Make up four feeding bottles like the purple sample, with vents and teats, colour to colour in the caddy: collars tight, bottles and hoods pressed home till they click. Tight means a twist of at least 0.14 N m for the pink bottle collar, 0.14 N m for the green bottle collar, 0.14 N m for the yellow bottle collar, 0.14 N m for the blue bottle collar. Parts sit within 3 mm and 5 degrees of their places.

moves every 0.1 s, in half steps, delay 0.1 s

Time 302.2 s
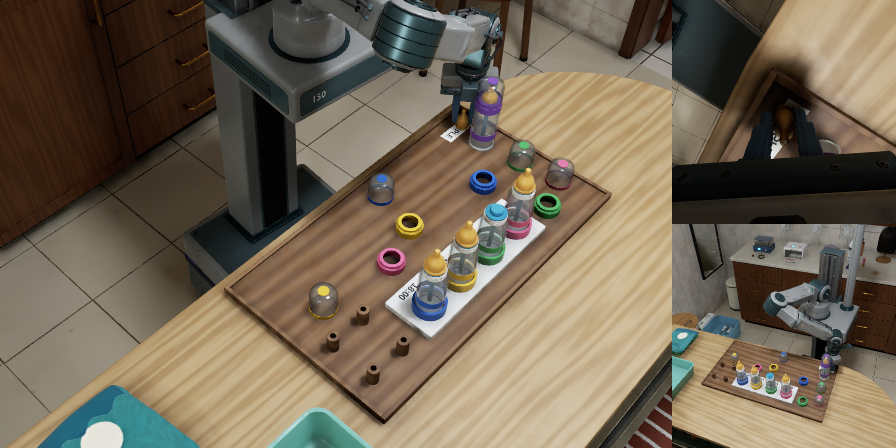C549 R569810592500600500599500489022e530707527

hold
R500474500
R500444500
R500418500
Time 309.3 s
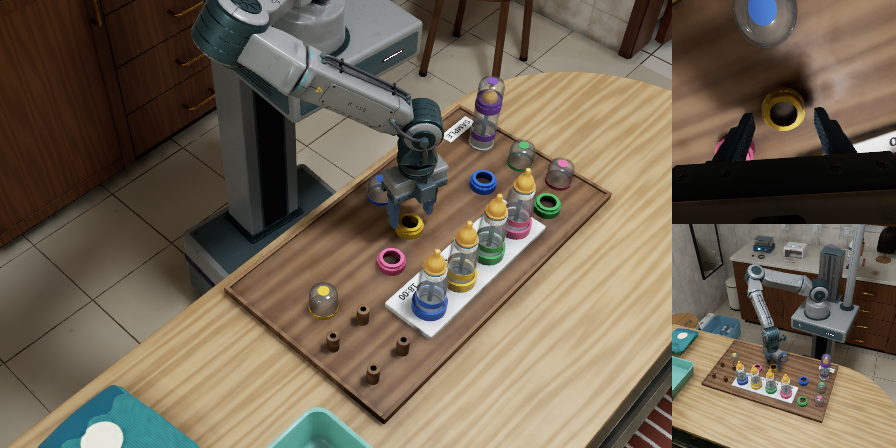C549 R538805518500600500588500547064e461703523

R500514500
hold
R500502500
hold
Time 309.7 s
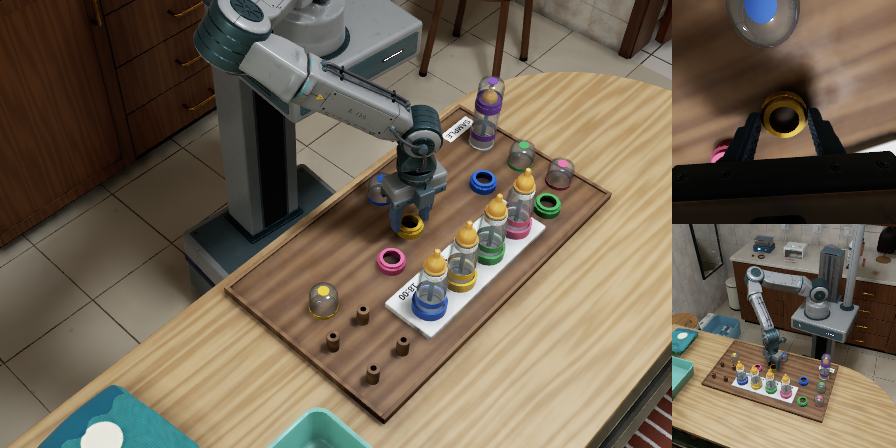C549 R538807517500600500588500547051e462704522

R502500500500500500482
hold
hold
hold
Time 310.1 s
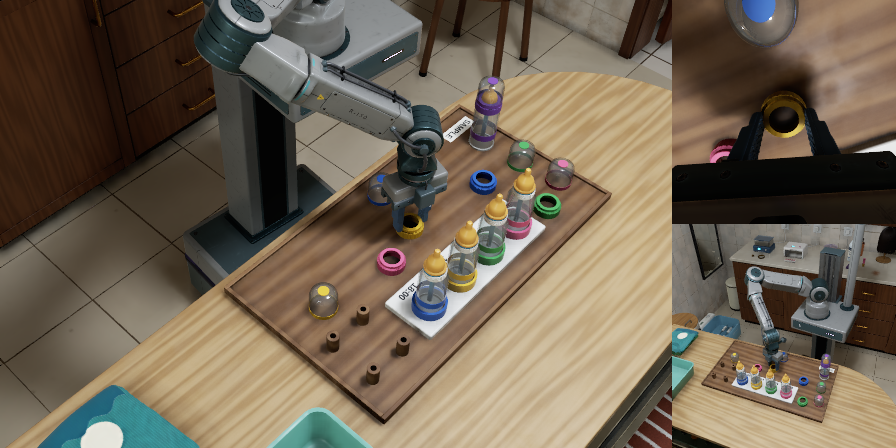C549 R538807517500600500588500547044e462704522

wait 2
R501472496
R506442491500498500500
R514418480
R522406465500496500500
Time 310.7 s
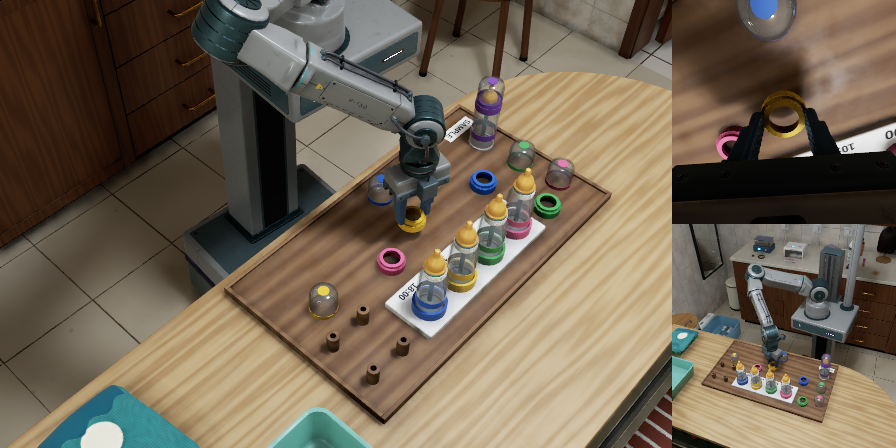C549 R539796515500600500588500548044e461698525

R528402456
R530404452500498500500
R533406449500498500500
R534408445500496500500
